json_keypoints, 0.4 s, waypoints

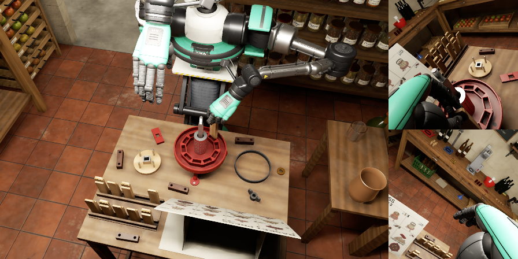R 560 -9 599, -1 0 -100, 100 0 -1, 96, tips 15 -12 123, 21 106 124, 4 106 125, -13 107 122, -28 104 102. L 354 98 229, -12 -16 -98, -81 59 0, 3, tips 15 -36 124, 24 -53 126, 6 -55 125, -10 -42 56, -22 -41 51. Base. Camera 1075 179 1146, -58 -12 -81, -21 98 0
{"right": {"points": [561.4, -9.1, 719.2, 502.5, -9.3, 599.7, 618.5, -9.0, 598.8], "thumb": [15.0, -12.0, 123.1], "index": [21.1, 105.6, 124.2], "middle": [4.0, 106.2, 125.3], "ring": [-12.5, 106.7, 121.6], "little": [-28.1, 104.4, 102.2]}, "left": {"points": [368.3, 117.4, 346.9, 344.2, 104.7, 229.5, 363.0, 91.0, 229.4], "thumb": [14.9, -35.8, 123.8], "index": [24.0, -53.4, 125.6], "middle": [6.1, -54.7, 124.7], "ring": [-9.8, -42.4, 55.8], "little": [-21.8, -41.2, 50.7]}, "base": [0.0, 0.0, 0.000]}

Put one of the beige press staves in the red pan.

{"right": {"points": [560.3, -9.4, 719.4, 502.2, -9.4, 599.5, 618.2, -9.4, 599.4]}, "left": {"points": [368.0, 117.8, 344.9, 345.4, 103.6, 227.4, 361.8, 92.1, 227.4], "thumb": [17.0, -50.8, 118.7], "index": [22.1, -44.4, 122.6], "middle": [5.6, -49.5, 122.2], "ring": [-9.9, -42.6, 55.8], "little": [-21.8, -42.2, 50.7]}, "base": [0.2, 0.0, 0.000]}
